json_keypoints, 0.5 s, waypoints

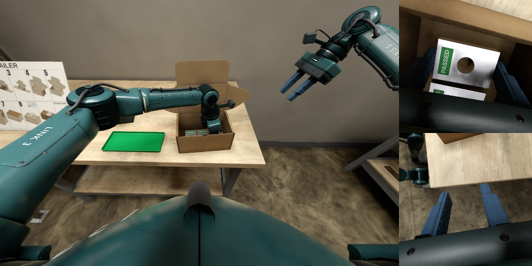R 524 -307 225, -6 50 -87, 100 9 -3, 40. L 508 -74 27, 3 -23 -97, -99 -12 0, 75. Base. Head 0 47. Camera 109 0 467, 68 0 -73, 0 -100 0
{"right": {"points": [532.1, -366.0, 328.6, 494.4, -309.1, 225.4, 554.5, -304.0, 223.9]}, "left": {"points": [504.1, -46.2, 143.7, 460.5, -79.9, 27.0, 554.7, -68.8, 27.2]}, "base": [0.0, 0.0, 0.000], "head": [-0.001, 0.819]}

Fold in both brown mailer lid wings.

{"right": {"points": [532.2, -365.9, 328.5, 494.5, -309.0, 225.3, 554.6, -303.9, 223.8]}, "left": {"points": [504.0, -46.1, 143.7, 453.1, -80.8, 27.0, 562.2, -67.9, 27.2]}, "base": [0.0, -0.1, 0.000], "head": [0.000, 0.816]}
